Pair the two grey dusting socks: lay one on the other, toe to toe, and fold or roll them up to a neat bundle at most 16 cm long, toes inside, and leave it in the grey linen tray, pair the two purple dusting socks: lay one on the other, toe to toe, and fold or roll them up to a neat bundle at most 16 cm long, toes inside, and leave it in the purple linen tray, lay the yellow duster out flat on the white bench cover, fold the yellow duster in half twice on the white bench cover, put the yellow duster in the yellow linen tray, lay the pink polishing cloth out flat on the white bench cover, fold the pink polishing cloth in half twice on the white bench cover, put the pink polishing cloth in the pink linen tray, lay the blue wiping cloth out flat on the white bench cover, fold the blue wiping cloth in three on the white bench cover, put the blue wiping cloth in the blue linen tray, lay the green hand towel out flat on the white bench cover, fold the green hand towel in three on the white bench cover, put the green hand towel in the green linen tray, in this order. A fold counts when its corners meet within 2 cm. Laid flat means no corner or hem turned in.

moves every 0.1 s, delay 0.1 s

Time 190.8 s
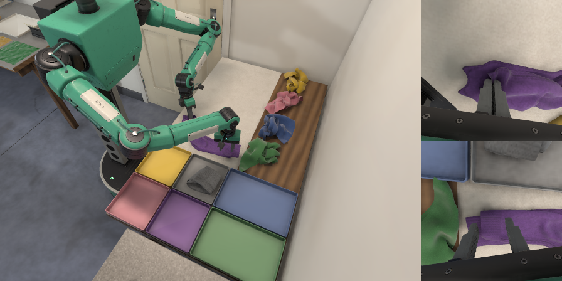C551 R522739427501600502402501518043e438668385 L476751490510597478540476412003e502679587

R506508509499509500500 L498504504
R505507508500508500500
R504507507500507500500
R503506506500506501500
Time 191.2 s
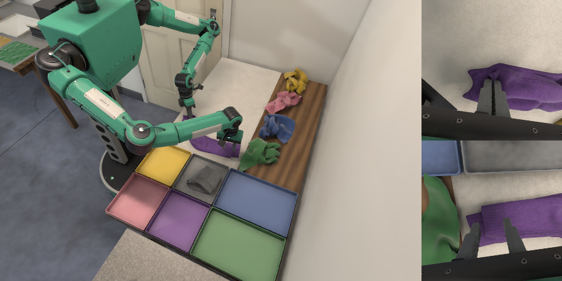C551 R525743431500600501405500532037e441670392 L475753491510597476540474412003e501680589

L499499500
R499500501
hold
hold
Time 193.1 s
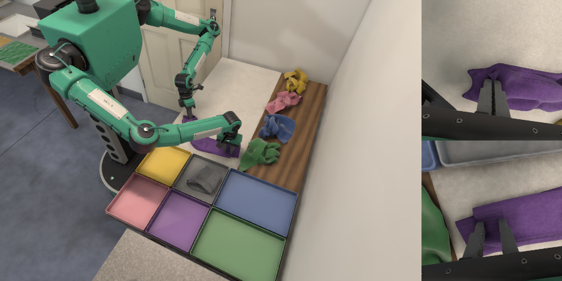C551 R524753434500600500407500538023e442675396 L475753491510597477540474412003e501680589

R495500502
R495500501500500500494
R496500501
R496500501500500500497
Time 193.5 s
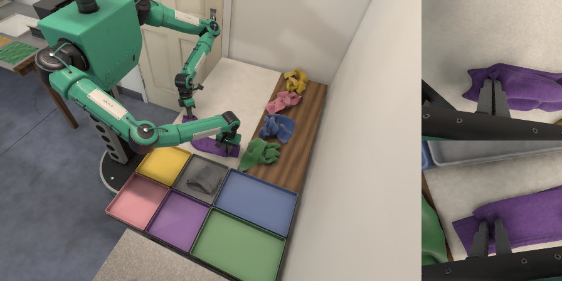C551 R523754435500600500407500538011e441676396 L475753491510597476540474412003e501680589

R495500501
R494500501500500500495
R495500501
R495500501
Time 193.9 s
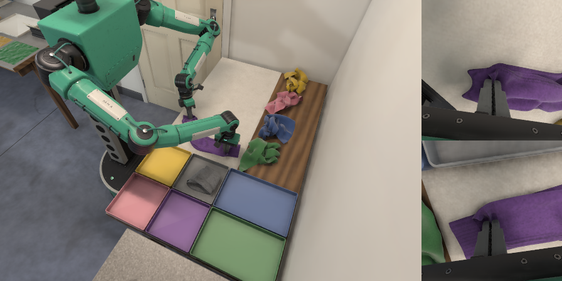C551 R522754436500600500407500538002e441676395 L475753491510597476540474412003e501680589

hold
hold
hold
R500497500
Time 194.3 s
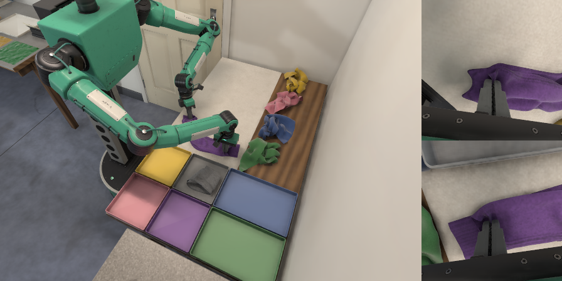C551 R521754436500600500407500538002e440676394 L475753491510597476540474412003e501680589

R502494500500499500500
R505491501500498500500
R507490501500497500500
R508490502500496500500
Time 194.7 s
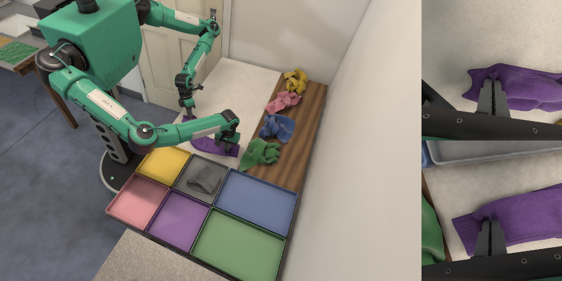C551 R523751436500600500406500535002e442674396 L475753491510597477540474412003e501680589

R510492502500496499500
R511497503500497499500
R510502502500497500500
R508506503500496500500
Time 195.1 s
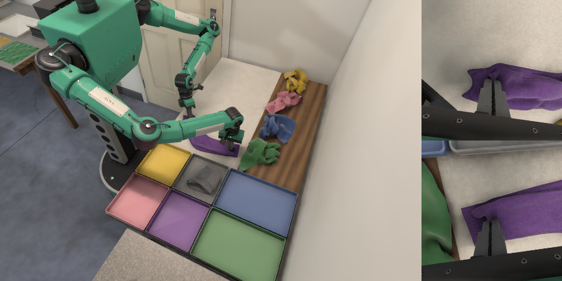C551 R528750437500600500405500531002e445673400 L475753491510597477540474412003e501680589

R507508502500496499500
R504508502
R502506501500498500500
R501503500
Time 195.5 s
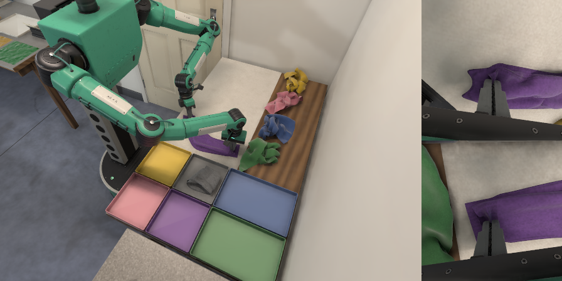C551 R530753438500600500404500527002e446674403 L475753491510597476540474412003e501680589

hold
hold
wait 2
R499500500500500499514 L499500500501499500514
R500500499500500499506 L499500500505499502504
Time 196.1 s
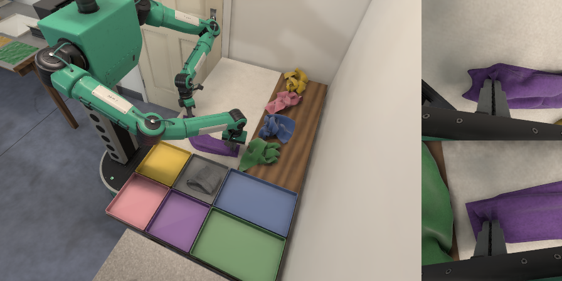C551 R531754438500600500403500526008e447675404 L475753491510597477541475412005e501681589

R501500498500500500505 L499501500510500504503
R502500498 L499501500512500506500
R502500499500500500513 L499500500512500506506e509495477
R502500499 L498500501508500503500
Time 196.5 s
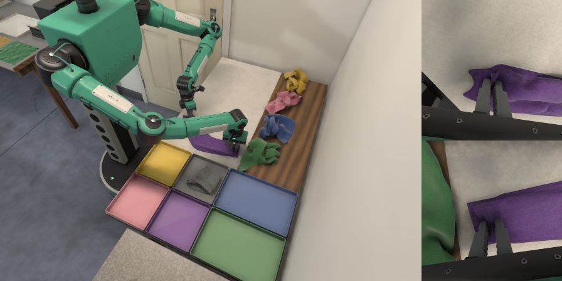C551 R531754438500600500403500526019e447674405 L475754491504599490542489410012e503680583

R502500499500501500507 L498499502503500501506
R503500498 L497500503
R503500499500500499506 L497500504500500500506
R502500499 L497500503
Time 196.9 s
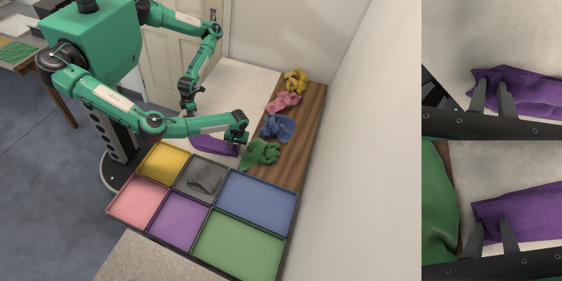C551 R533754438500600500404500527032e448674407 L475754492502600495542494409024e504679580

R501499499 L497499503500500500506
R498493500500500500500 L497499503
R495485500 L498500503500500500506
R492478501 L498500503
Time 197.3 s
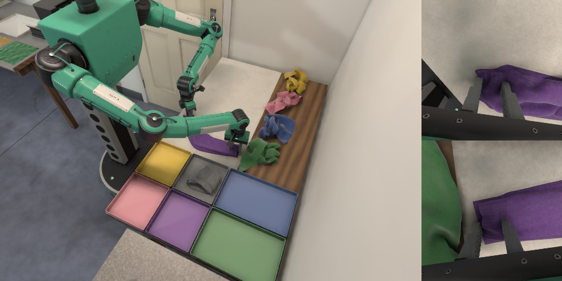C551 R533752438500600500404500526032e448674407 L474754494502600494542494409036e504679582

R491474501 L498498502
R491475500 L498491502501501500500
R493479500 L500483502501502500500
R495488500 L503477504500503500500
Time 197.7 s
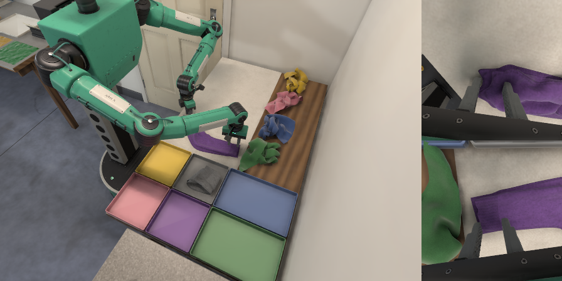C551 R530742438500600500404500526032e446669399 L474750495502600495541495409036e504678583

R498495500 L507474507500503500503
L511472511501504500500e505478513
L513472514501504500500e504476516
L517472517501505500500e501475522
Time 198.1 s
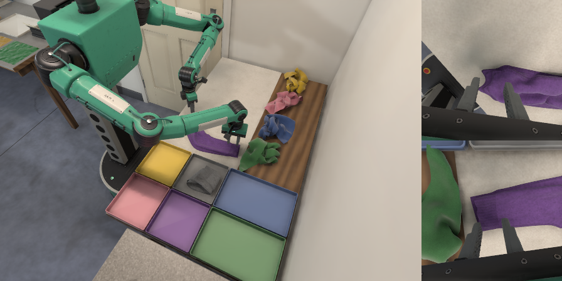C551 R530741438500600500404500526032e446668399 L477741498501600495537495407039e505672586

L520473520501505500500e498476526
L525474523500505500500e495475530
L527476525500505500503
L532476528501506500500
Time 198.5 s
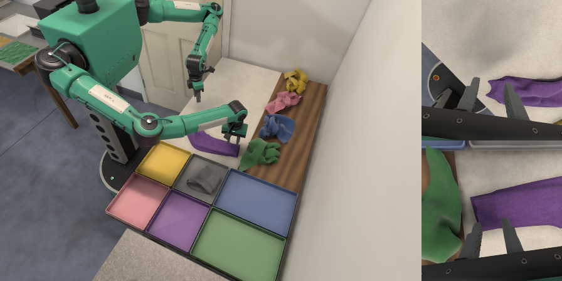C551 R530741438500600500404500526032e446669399 L489729509501600495529495404040e504659601

L534477529501506500500
L536479530501506500500
L538479530501506500500
L539481531501506499500e486482524
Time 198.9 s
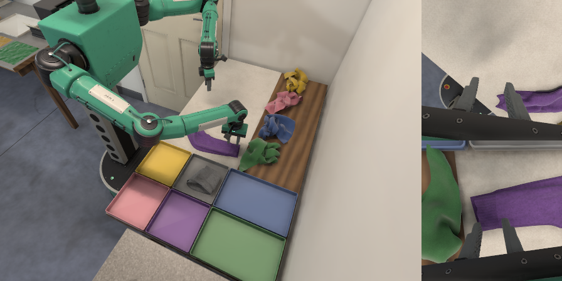C551 R530741438500600500404500526032e446669399 L502721520500600496521496402042e499653612

L539483532501506499500
L539485531501506500506
L540485530501506500503
L541486529501506500500
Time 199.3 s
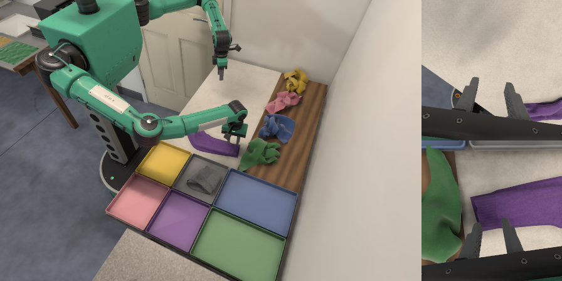C551 R530741438500600500404500526032e446669399 L519714533500600497512497401048e492646622

L541488527501506500500
L540490525501506500500
L539491523501506499500e502495498
L537493521501505499500e504495496
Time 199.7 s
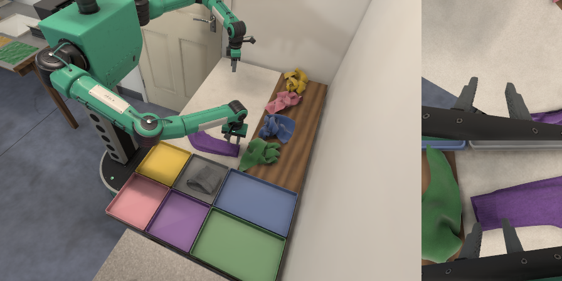C551 R530741438500600500404500526032e446669399 L538710546499600498502498400045e490644625

L537494520501505499503
L534495518501505499500
L531495517501504499500
L527496515501503500500
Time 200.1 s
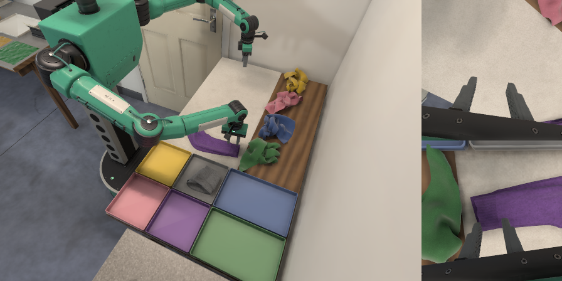C551 R530741438500600500404500526032e446669399 L552708553500600499496499400048e491643624

L524497512501503500500
L521498509501503499500
L517498507500503499505
L510498504
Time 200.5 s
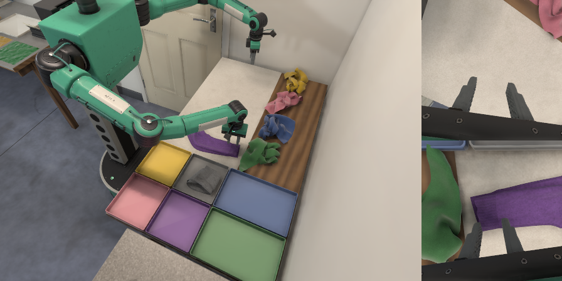C551 R530741438500600500404500526032e446669399 L562707558499600500492500400048e493643621

L503499501500500500497
L499499500
hold
hold
hold
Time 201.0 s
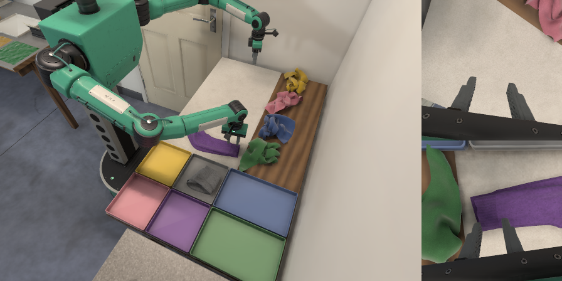C551 R530741438500600500404500526032e446669399 L564707559499600500491499400050e494643620

hold
L498498499
hold
L498498499
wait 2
R491497504500503500504
R484495508500506500503
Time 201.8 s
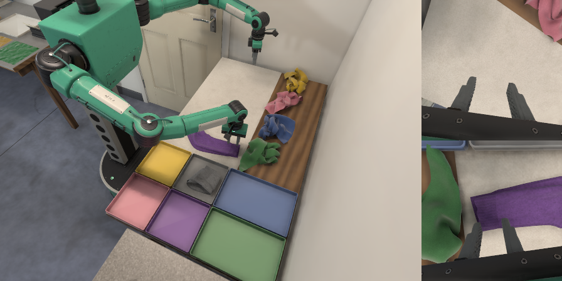C551 R529741439500600500404500528033e446669398 L564707558499600500491499400050e494643620

R477494512499508499500
R473494515499509499500
R470494518500510499500
R468494522500512500500
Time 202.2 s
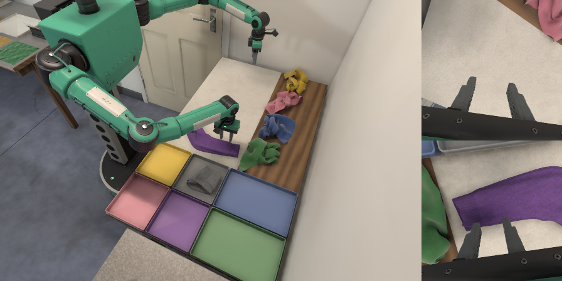C551 R519738445502600499408502540035e442670392 L564707558499600500491499400050e494643620

R466494526500514500500
R463494529499515499504
R462496531499515499500
R461498534499515500504
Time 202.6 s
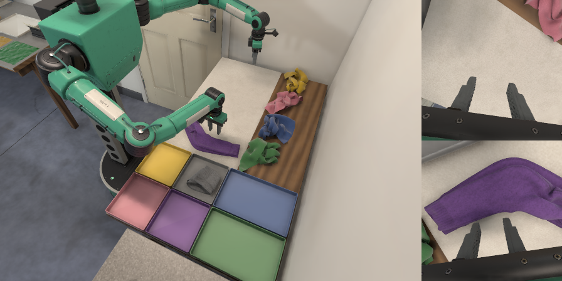C551 R506736455503600498417503556039e440671390 L564707558499600500491499400050e494643620

R462499536500516500500
R463501535499516499500
R465504535499515499500
R468505535499515499503
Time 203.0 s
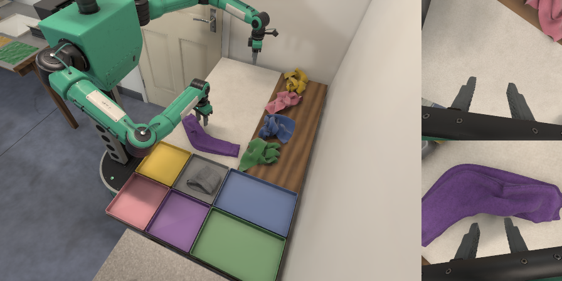C551 R491737469503600496432505573040e439676392 L564707558499600500491499400050e494643620

R471505534500514500500
R475505531500513500500
R478506529500512499500
R481506526500510499503
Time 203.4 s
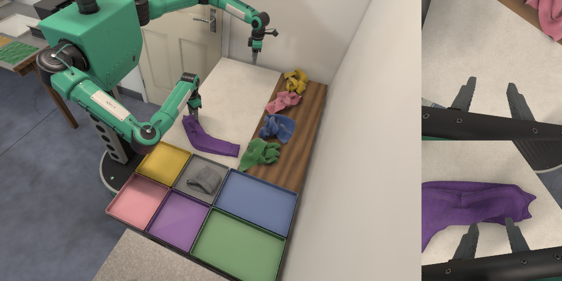C551 R480739483503600495448506585043e441682400 L564707558499600500491499400050e494643620

R484505521499508500500
R487504517499506500500
R492502510500504499500
hold
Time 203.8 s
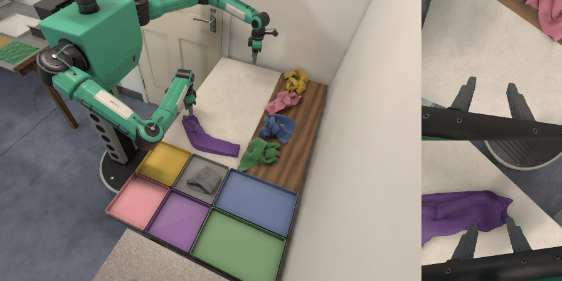C551 R474742492503600494458507590046e442687408 L564707559499600500491499400050e494643620

R499499499
hold
hold
hold
R498506500500501500504
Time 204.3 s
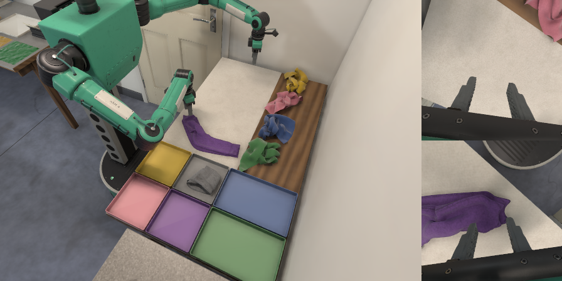C551 R474742492503600494458507591046e442687408 L564707558499600500491499400050e494643620

R498513500499503500500
R498519501499504500500
R498522501499504500500
R497521501500503500500
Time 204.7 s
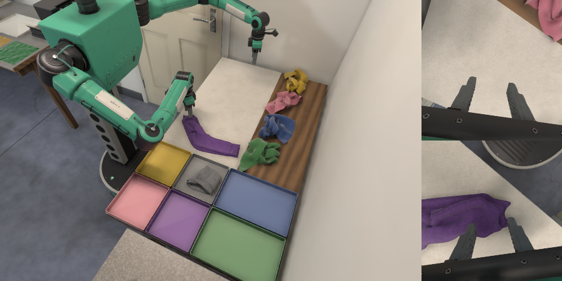C551 R473747492503600493462508592050e441690409 L564707558499600500491499400050e494643620

R498516500500502499500
R499509500500501499503
hold
R499499500500500500495
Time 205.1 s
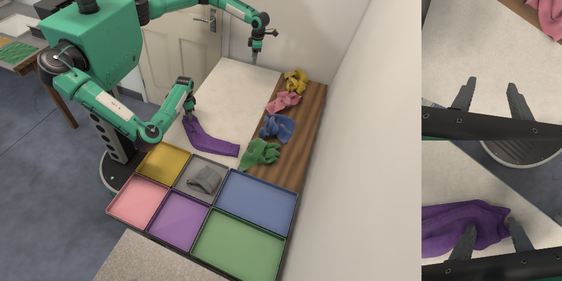C551 R473754493503600492465508593053e439693410 L564707558499600500491499400050e494643620

hold
hold
hold
hold
R500499498500500499493
